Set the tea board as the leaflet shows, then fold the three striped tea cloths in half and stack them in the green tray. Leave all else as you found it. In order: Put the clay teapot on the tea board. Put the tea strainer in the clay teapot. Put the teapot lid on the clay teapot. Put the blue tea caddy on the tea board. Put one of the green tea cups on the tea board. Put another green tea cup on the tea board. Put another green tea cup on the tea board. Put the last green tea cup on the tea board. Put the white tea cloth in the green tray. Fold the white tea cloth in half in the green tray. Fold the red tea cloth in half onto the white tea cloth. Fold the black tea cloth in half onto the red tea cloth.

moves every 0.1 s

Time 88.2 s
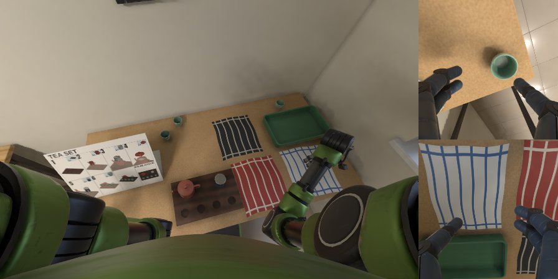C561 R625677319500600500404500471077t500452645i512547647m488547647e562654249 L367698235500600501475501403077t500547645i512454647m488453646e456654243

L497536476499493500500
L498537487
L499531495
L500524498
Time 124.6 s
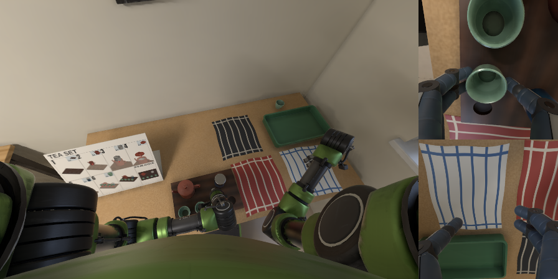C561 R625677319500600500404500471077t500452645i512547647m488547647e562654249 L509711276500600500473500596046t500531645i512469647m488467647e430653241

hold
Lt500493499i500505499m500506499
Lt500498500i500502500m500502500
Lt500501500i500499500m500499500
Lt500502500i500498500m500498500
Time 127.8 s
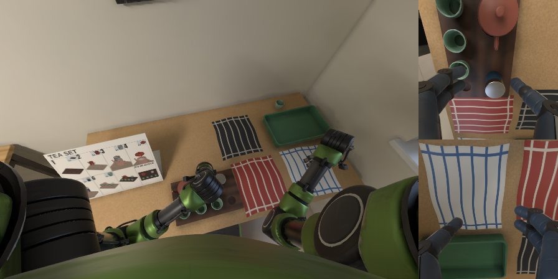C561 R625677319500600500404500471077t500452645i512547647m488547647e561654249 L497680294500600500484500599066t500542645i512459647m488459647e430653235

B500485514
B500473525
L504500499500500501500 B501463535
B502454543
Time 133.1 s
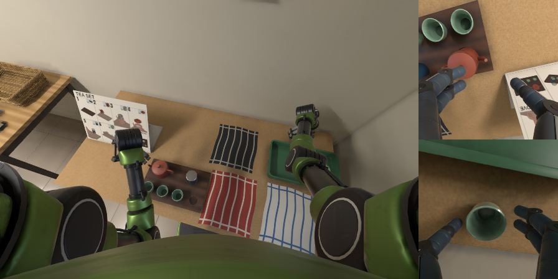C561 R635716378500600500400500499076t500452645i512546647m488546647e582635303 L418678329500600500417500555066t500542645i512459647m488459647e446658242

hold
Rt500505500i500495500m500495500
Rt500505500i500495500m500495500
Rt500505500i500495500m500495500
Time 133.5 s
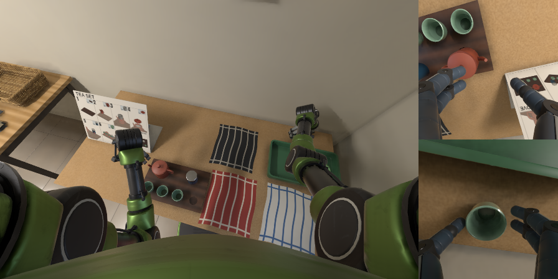C561 R635716378500600500400500499065t500458645i512541647m488540647e582635303 L418678329500600500417500555066t500542645i512459647m488459647e446658242

Rt500505500i500495500m500495500
Rt500505500i500495500m500495500
Rt500505500i500495500m500495500
Rt500505500i500495500m500495500
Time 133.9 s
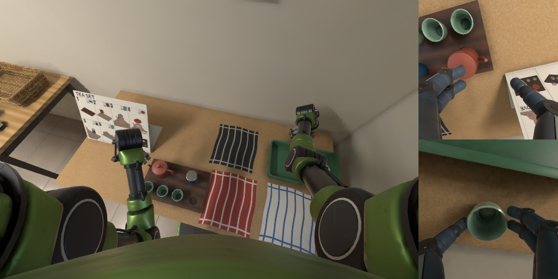C561 R635716378500600500400500499054t500464645i512535647m488535647e582636303 L418678329500600500417500555066t500542645i512459647m488459647e446658242

Rt500505500i500495500m500495500
Rt500505500i500495500m500495500
Rt500499500i500499500m500495500
Rt500503499i500498499m500498499
Rt500507499i500495499m500496499
Rt500511498i500493499m500495499
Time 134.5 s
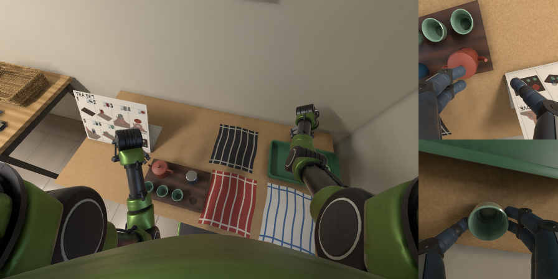C561 R635717378500600500400500499048t500467645i512532647m488531647e582635303 L418678329500600500417500555066t500542645i512459647m488459647e446658242

Rm500494499
Ri500492499m500493499
hold
R500498499
R500492499
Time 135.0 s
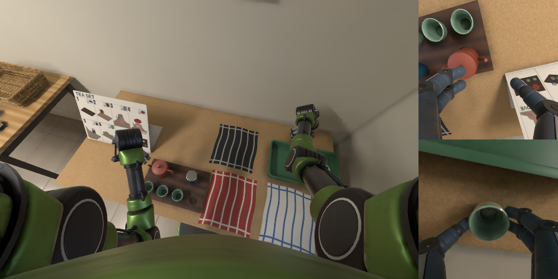C561 R635717378500600500400500499046t500468645i512532647m488531647e582635303 L418678329500600500417500555066t500542645i512459647m488459647e446658242

R500484499
R499471498
R498460497500499500500
R496450496
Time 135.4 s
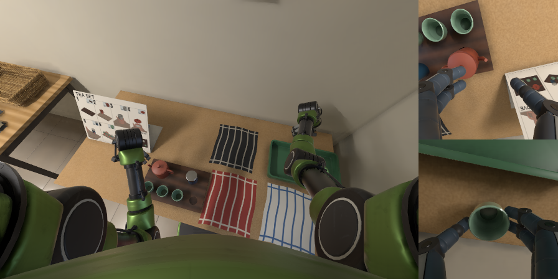C561 R635709378500600500400500499046t500468645i512532647m488531647e581638300 L418678329500600500417500555066t500542645i512459647m488459647e446658242

R491446494500498500500
R478453487500495500500
R464464480500492500500
R452479474499489500500
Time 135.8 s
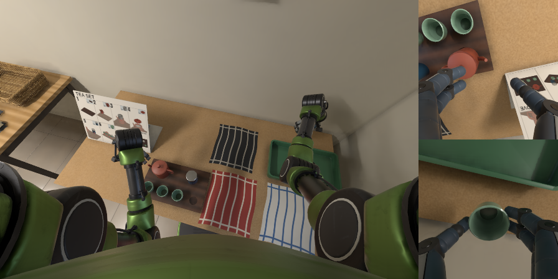C561 R630694375500600501400500494046t500468645i512532647m488531647e576643294 L418678329500600500417500555066t500542645i512459647m488459647e446658242

R447489471499488500500
R444496470499488500500
R444499470499488501500
R444499470500489501500
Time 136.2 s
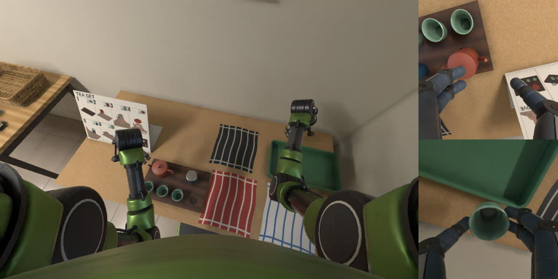C561 R613691366501600500402501481046t500468645i512532647m488531647e567651282 L418678329500600500417500555066t500542645i512459647m488459647e447658242

R444499470500489501500
R444499470500489500500
R444499470500488500500
R445499470499488500500
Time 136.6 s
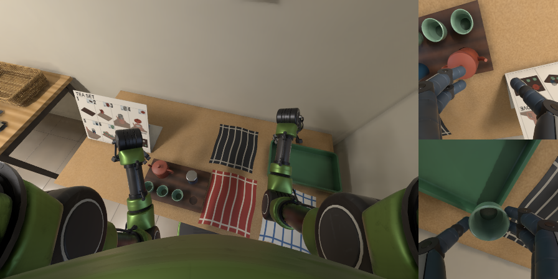C561 R595691357501600501405501469046t500468645i512532647m488531647e560656268 L418678330500600500417500555066t500542645i512459647m488459647e447658242

R445499470499488501500
R445498470499489501500 L500500499
R445499471500489501500
R445499471500489501500
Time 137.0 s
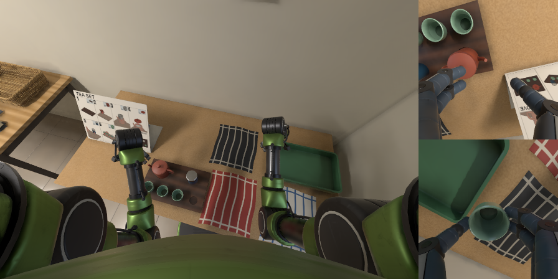C561 R577691347501600500410501457046t500468645i512532647m488531647e556658256 L418678330500600500417500555066t500542645i512459647m488459647e447658242

R445499470500488501500
R446499469500488501500
R446500468500488501500
R448501465500487501500
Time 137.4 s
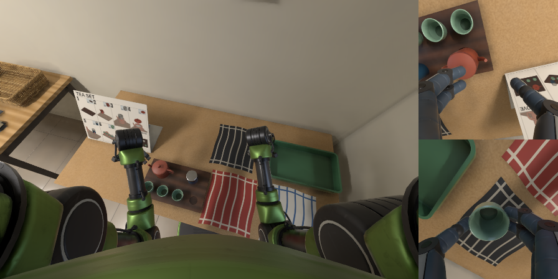C561 R559691338501600501416501445046t500468645i512532647m488531647e556658246 L418678330500600500417500555066t500542645i512459647m488459647e447658242

R449502464499487501500
R451502462499486500500
R452503461499486500500
R452503460500485501500
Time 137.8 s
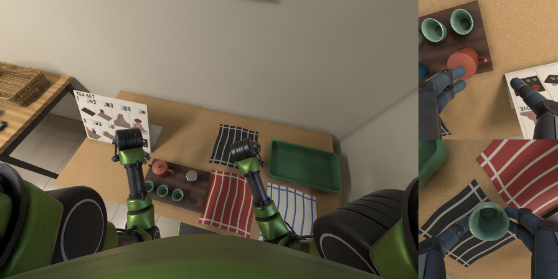C561 R543692326501600500426501433046t500468645i512532647m488531647e560658237 L419678330500600500417500555066t500542645i512459647m488459647e447658242

R452504459500485501500
R452503460500485501500
R452504459499486501500
R452504460499486501500
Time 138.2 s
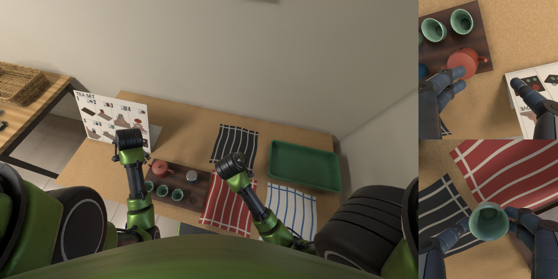C561 R527693314501600501438501422046t500468645i512532647m488531647e567657233 L418678330500600500417500555066t500542645i512459647m488459647e447658242

R451504460499486501500
R451504461499485501500
R450505461499485501500
R448506464500485501500
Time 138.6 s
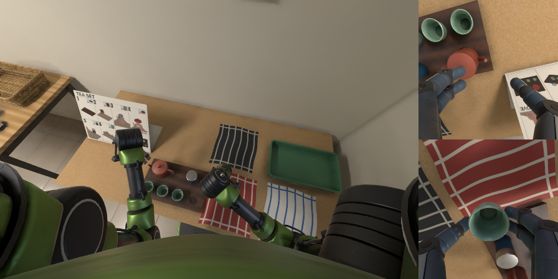C561 R512694301501600500451501413046t500468645i512532647m488531647e571656237 L418678330500600500417500555066t500542645i512459647m488459647e447658242

R446507467500486501500
R444509472499486501500
R444511475499486501500
R446514478499486501500
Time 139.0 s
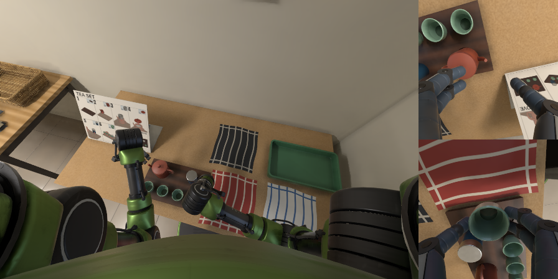C561 R494697292501600501466501406046t500468645i512532647m488531647e566658243 L418678330500600500417500555066t500542645i512459647m488459647e447658242

R452518481499487501500
R465523486
R478526491
R490525495
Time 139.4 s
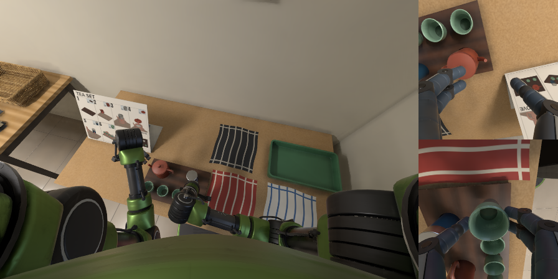C561 R481704287501600500476500403046t500468645i512532647m488531647e560658247 L419679330500600500417500555066t500542645i512459647m488459647e447658242

R496520498
R499512499
hold
hold
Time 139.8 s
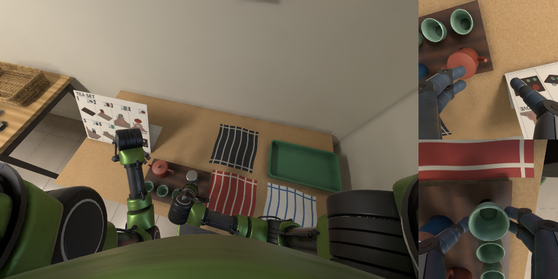C561 R480709286500600500477500403046t500468645i512532647m488531647e559658247 L419679330500600500417500555066t500542645i512459647m488459647e447658242

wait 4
R501500500
hold
hold
hold
R501501499
R501503499
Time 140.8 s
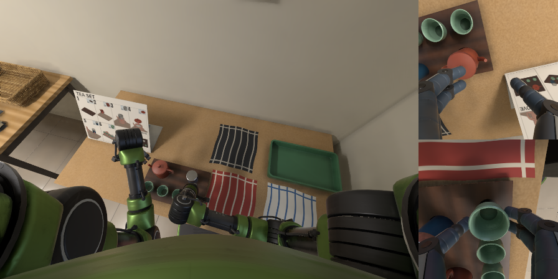C561 R480709286500600500477500403046t500468645i512532647m488531647e559658247 L419679330500600500417500555066t500542645i512459647m488459647e447658242

R500505500
R500506500
R500507500
R500507499
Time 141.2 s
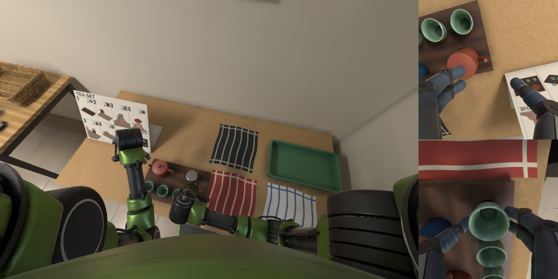C561 R480711287500600500477500403046t500468645i512532647m488531647e559658247 L419679330500600500417500555066t500542645i512459647m488459647e447658242

R501507499
R501507499
R501505499
R500504499
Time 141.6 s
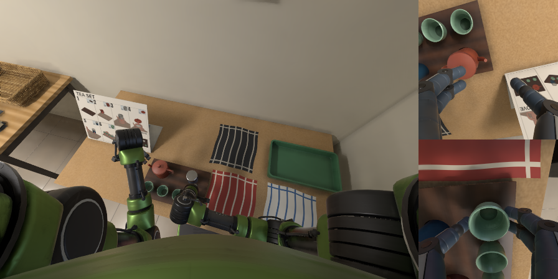C561 R480714287500600500477500403046t500468645i512532647m488531647e559658247 L419679330500600500417500555066t500542645i512459647m488459647e447658242

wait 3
Rt500504499i500496499m500496499
Rt500501500i500500501m500500501
Rt500499500i500502500m500502500
Rt500497500i500503500m500503500
Rt500496500i500504500m500504500
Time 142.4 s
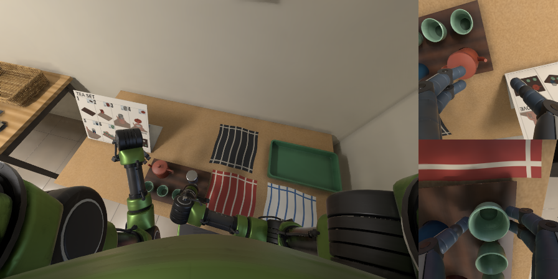C561 R480714287500600500477500403051t500465645i512534647m488533647e559658247 L419679330500600500417500555066t500542645i512459647m488459647e447658242

Rt500492500i500507500m500508500
Ri500507500
hold
hold
hold
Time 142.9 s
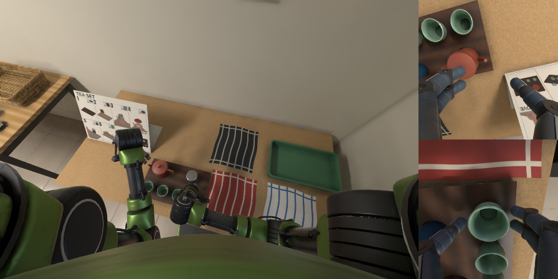C561 R480714287500600500477500403065t500458645i512541647m488540647e559658247 L419679330500600500417500555066t500542645i512459647m488459647e447658242

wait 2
R501493500
R501484500m500501500
R501471500
R504461500
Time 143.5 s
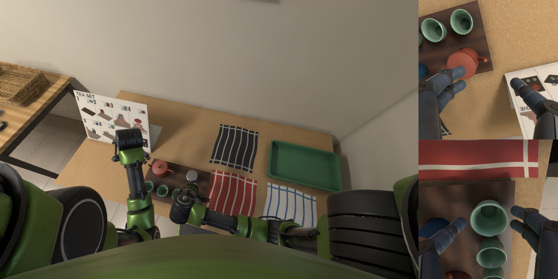C561 R480710287500600500477500403066t500458645i512541647m488541647e559658247 L419679330500600500417500555066t500542645i512459647m488459647e447658242

R514456505
R528457510500501499500t500501501
R542465516500502499500t500504500i500497499m500497499
R551474520500503499500t500503500i500497500m500497500
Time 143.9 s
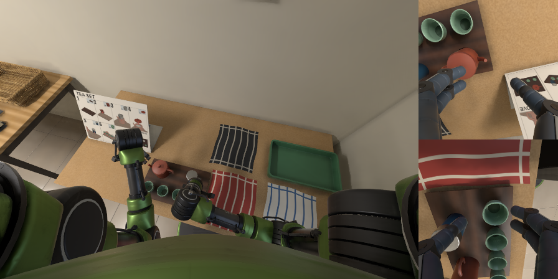C561 R487697290500600500476500403064t500459646i512541647m488540647e563658245 L419679330500600500417500555066t500542645i512459647m488459647e447658242

R555480522501504500500t500503500i500498500
R557484523501504500500t500506500i500495500m500495500
R558486522501503500500t500501500i500499500m500499500
R558488521501503499500t500505499i500496499m500496499
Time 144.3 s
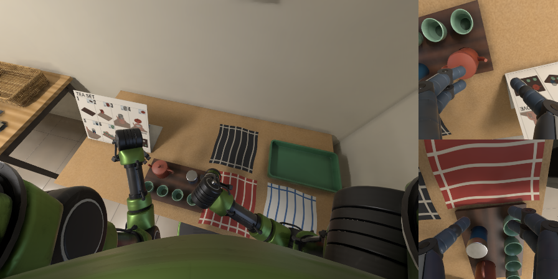C561 R505691297500600500472499404055t500464645i512537647m488536647e572656238 L418679330500600500417500555066t500542645i512459647m488459647e447658242

R559489520501504499500t500501500i500498500m500498500
R560491519501506499500i500497500m500497500
R561493518501507500500t500503500
R561495517501507500500t500501500i500497500m500498500
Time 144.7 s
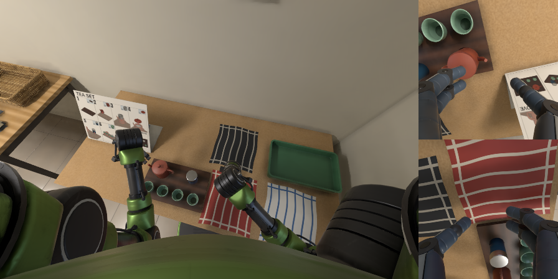C561 R524688304500600500467500406051t500466645i512534646m488534646e576654227 L418678330500600500417500555066t500542645i512459647m488459647e447658242

R561496517501507499500t500503500m500498500
R560496517501506499500t500501500i500498500m500498500
R558497516500506499500t500503500i500498500m500498500
R555497515500506499500t500501500i500498500m500498500
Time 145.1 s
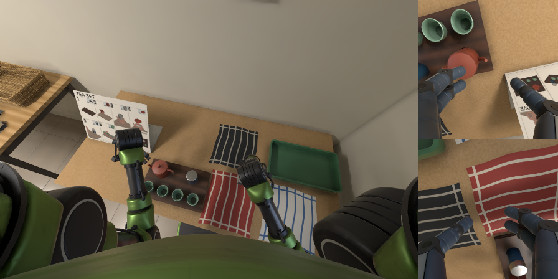C561 R543687309499600500460500408046t500468645i512532646m488532646e569652216 L418678330500600500417500555066t500542645i512459647m488459647e447658243

R548498513501505499500t500503500i500498500m500498500
R540498511501504499500t500500501i500500501m500500501
R531498508501503499500t500499500i500499500m500499500
R522499506t500499500
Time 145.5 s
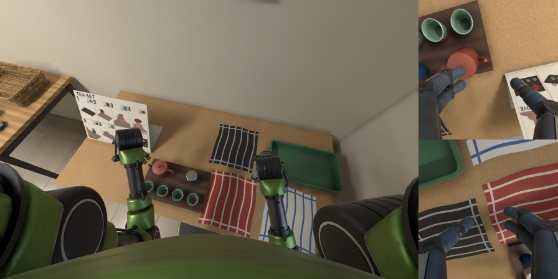C561 R558686313500600500455500410044t500469646i512531647m488531647e560652215 L418678330500600500417500555066t500542645i512459647m488459647e447658242

R513499503500502500500
hold
hold
hold
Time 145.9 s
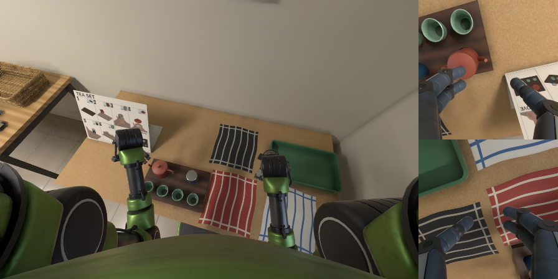C561 R561686314500600500454500411044t500469646i512530647m488530647e557653215 L418678330500600500417500555066t500542645i512459647m488459647e447658242

hold
B498497497
B494488489
B487474477
B480461465
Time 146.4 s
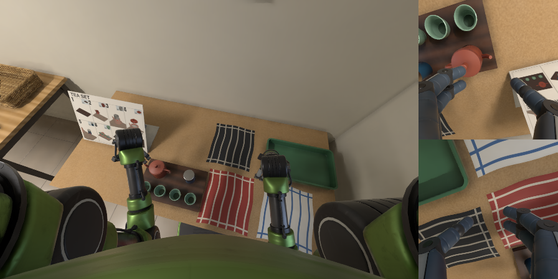C561 R566680310501600499453500412044t500469646i512530647m488530647e563647211 L424674328501600500417501556066t500542645i512459647m488459647e452652239

B475452456
B472446451
R502500499501500500500 B470444449
R498499500 B471447451
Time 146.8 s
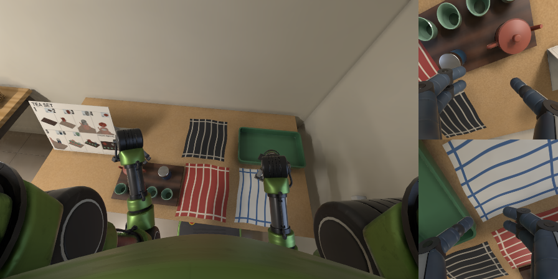C561 R563685310500600500452500412044t500469646i512530647m488530647e556651211 L421677328500600500418500557066t500542645i512459647m488459647e446656240

B475454456
B480463465
B487475476
B494488489
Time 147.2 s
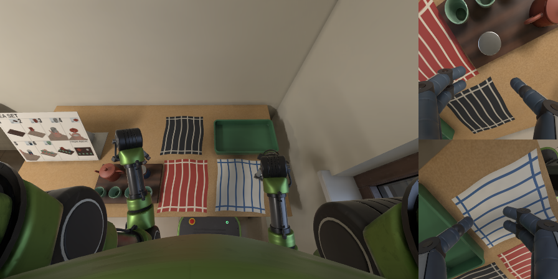C560 R559683309500600501454500411044t500469646i512530647m488530647e555650211 L417675326499600500417499556066t500542645i512459647m488459647e444655239

hold
hold
hold
hold
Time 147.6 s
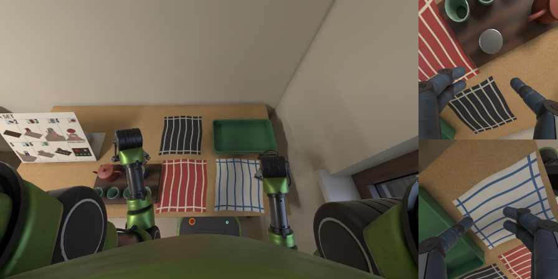C561 R562679310500600500455500411044t500469646i512530647m488530647e560646210 L419672324500600500416500554066t500542645i512459647m488459647e449651236

R503500498
hold
hold
hold
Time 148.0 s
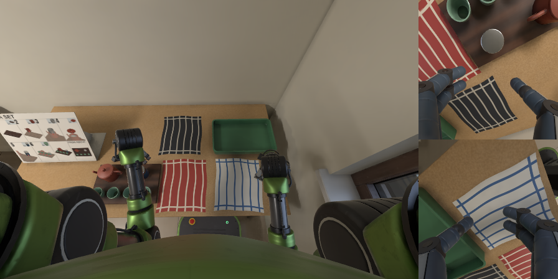C561 R559683310500600500454500411044t500469646i512530647m488530647e555650211 L416676326500600500417500555066t500542645i512459647m488459647e444655238

hold
R500501499 L507501499500502500500t500499500i500501500
R501504497500499500500t500501500m500499500 L516502499500505500500i500500499
R502508496500497500500 L529505498500509500500t500496500i500503500m500503500
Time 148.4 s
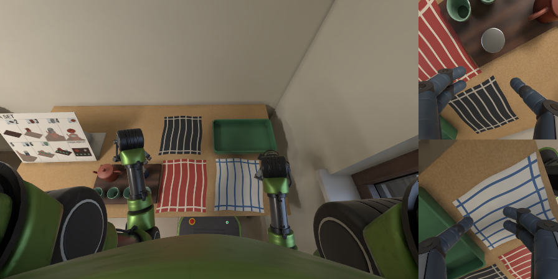C561 R562680310500600500455500411044t500469646i512530647m488530647e560646210 L421672324500600500417500556066t500542645i512459647m488459647e449651236

R502511495500496499500 L539507498500512500500i500503500
R503513494500495499500i500499500 L550510498500515500500m500502500
R503515493500495499500t500501500 L557512498500517500500t500494500i500505500m500505500
R503517492500494499500m500499500 L562513498500518499500t500499500i500501500m500501500
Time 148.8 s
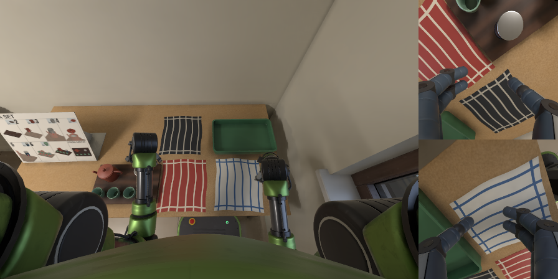C561 R560688308501600500459500409042t500470646i512530647m488529647e555649208 L433679325499600500427499568058t500538645i512463647m488462647e443655233

R503518493500494499500m500499500 L563513498500519499500t500496500i500504500m500504500
R503518493500494499500t500504499i500497499m500497499 L564513498500519499500t500498500m500503500
R503517493500494499500t500501500i500498500m500499500 L564513498500519499500t500497500
R503517494500494499500t500503500i500498500m500498500 L564513498500519499500t500498500i500503500m500503500
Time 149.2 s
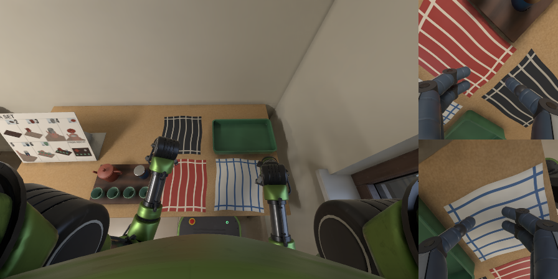C561 R561694306502600500465501406038t500472645i512528646m488527646e554647204 L453683325499600500443499582051t500534645i512466647m488466647e439655232

R502518494500494499500t500499500i500501500m500501500 L563513497500519499500t500497500
R502518494500494499500i500499500m500499500 L563514495500519498500t500494499i500505499m500505499
R502518495500494499500t500499500 L562515491500519498500t500499500i500501500m500501500
R502518496i500499500 L561517486500518498500t500496500i500504500m500504500
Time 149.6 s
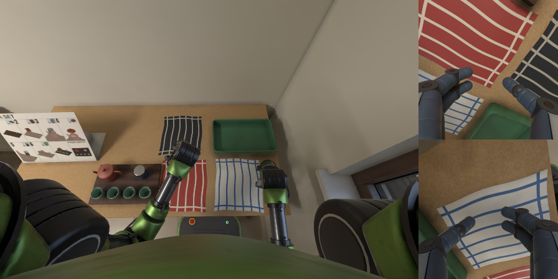C561 R561699305503600500472501404038t500472645i512527646m488527646e553646202 L473688324499600500461500592044t500530645i512469646m488469646e437655236

R502519496500497499500 L559519481500518499500t500500501i500502500
R501519497500497500500 L557520477500517499500t500498500m500502500
R500519497500497500500 L556521475500517499500i500502500m500502500
R500518498 L556521473499516499500i500501500m500501500
